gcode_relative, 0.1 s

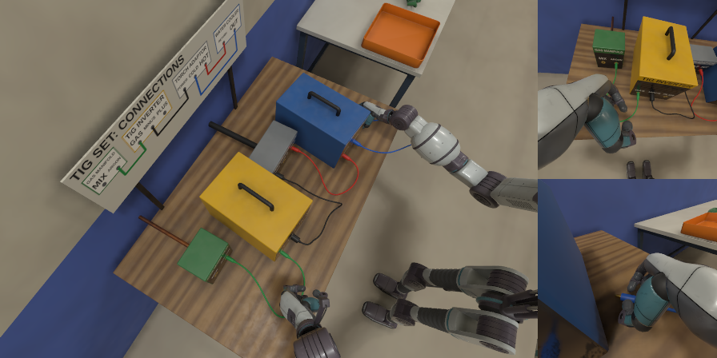R 679 -531 8, 46 35 -82, 61 -80 0, 10, tips 24 36 132, 27 78 134, 9 54 92. L 554 292 274, -29 -60 -75, -86 -18 48, 11, tips 24 -36 133, 26 -81 135, 9 -54 93. Base. Camera 648 390 1211, 19 -35 -92, -88 -48 0

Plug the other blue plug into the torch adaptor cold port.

T1 G91 G1 X0.0 Y0.0 Z0.0 A0.0 B0.0 C0.0 S12.7
T2 G91 G1 X0.0 Y0.0 Z0.0 A0.0 B0.0 C0.0 S11.7
